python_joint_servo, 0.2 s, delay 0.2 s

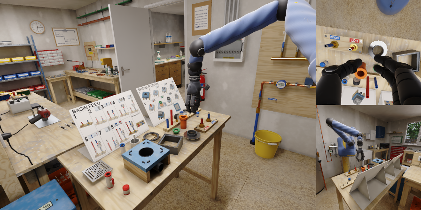R joints 30 129 -50 116 -64 23 50, 319 -810 168, 0 -1 -100, 70 71 0, 31, tips 0 -28 176, 15 25 178, -15 26 178. Torso joints 637. Base. Camera 639 89 560, -10 -93 -35, -99 14 -7
arm.servo_j([0.521, 2.251, -0.866, 2.019, -1.108, 0.409, 0.876])
arm.gripper.move(0.031)
arm.move_thumb(0.000, -0.028, 0.176)
arm.move_index(0.015, 0.025, 0.178)
arm.move_middle(-0.015, 0.026, 0.178)
torso.move(0.637)
base.move(0.000, 0.000, 0.000)

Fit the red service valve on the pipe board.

arm.servo_j([0.395, 2.137, -0.631, 2.039, -1.176, 0.377, 1.007])
arm.gripper.move(0.039)
arm.move_thumb(0.000, -0.031, 0.177)
arm.move_index(0.015, 0.030, 0.178)
arm.move_middle(-0.015, 0.030, 0.178)
